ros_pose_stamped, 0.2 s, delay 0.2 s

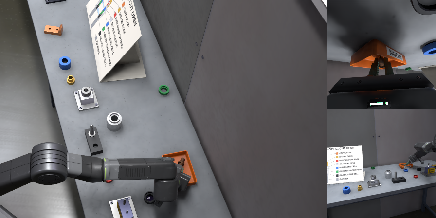R 873 35 24, 40 58 -71, -82 57 0, 15. Camera 510 -647 1582, 19 51 -84, 98 -18 12
pose: {position: {x: 0.8733, y: 0.0351, z: 0.0236}, orientation: {x: -0.430, y: 0.819, z: 0.178, w: 0.337}}
gripper: {position: 0.0148}

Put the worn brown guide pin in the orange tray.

pose: {position: {x: 0.8729, y: 0.0345, z: 0.0218}, orientation: {x: -0.429, y: 0.819, z: 0.178, w: 0.338}}
gripper: {position: 0.0318}
